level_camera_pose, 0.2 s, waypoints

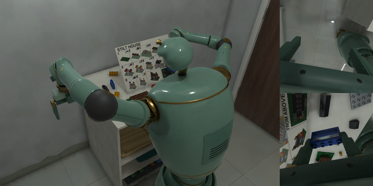R 226 787 1314, -7 98 -20, 85 -4 -53, 63. L -281 672 737, 0 100 0, 83 0 56, 110. Base. Camera 926, 1 61 79, 100 -2 0
R557697579493598480585496447063 L430668434500600500583500556110 B500500500

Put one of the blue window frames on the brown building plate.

R550698570498598480592494462053
